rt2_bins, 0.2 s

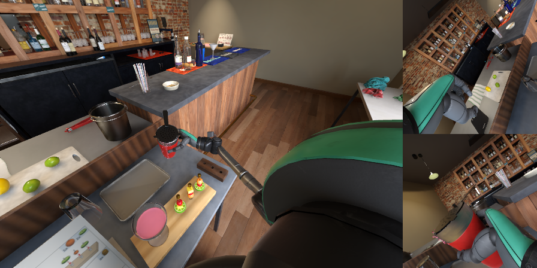R 546 -205 205, 17 98 -14, 93 -11 34, 74, tips 16 4 124, 20 94 125, 4 92 125, -12 91 122, -28 89 109. L 321 421 580, 35 11 -93, -91 28 -31, 14, tips 15 -26 124, 15 -67 125, 7 -43 74, -10 -40 66, -22 -39 60. Base. Head -36 39. Camera 70 -50 648, 63 -45 -64, -59 -81 0

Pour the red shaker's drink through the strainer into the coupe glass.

0 139 102 128 134 142 104 99 128 128 128 128 128 128 128 128 128 128 128 128 128 128 128 128 128 128 128 128 128 219 128 128 128 128 128 128 128 128 128 128 128 128 128 128 128 128 128 128 128 128
